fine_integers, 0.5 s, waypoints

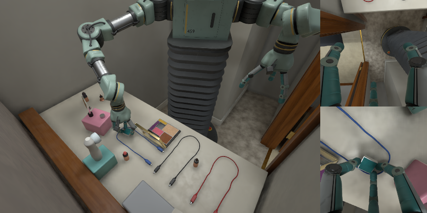R 499 -300 29, 0 0 -100, -27 -96 0, 30, tips 0 -42 147, 12 7 146, -12 7 147. L 359 275 260, 0 0 -100, 0 -100 0, 142, tips 0 82 147, 71 -41 147, -71 -41 147. Base. Camera 950 4 652, -71 -18 -68, -22 97 -3
49863,-29970,2867,31129,-4207,-14,3012,0,-4179,14710,1169,660,14639,-1221,678,14651,35938,27480,25996,31407,0,-33,14210,0,8201,14656,7109,-4108,14652,-7109,-4105,14653,0,0,0

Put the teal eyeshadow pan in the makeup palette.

49822,-29946,3515,31131,-4210,-14,2735,0,-3894,14669,1179,458,14591,-1195,556,14602,35941,27486,25992,31398,0,-33,14210,0,8202,14656,7109,-4108,14652,-7109,-4105,14653,3,14,4
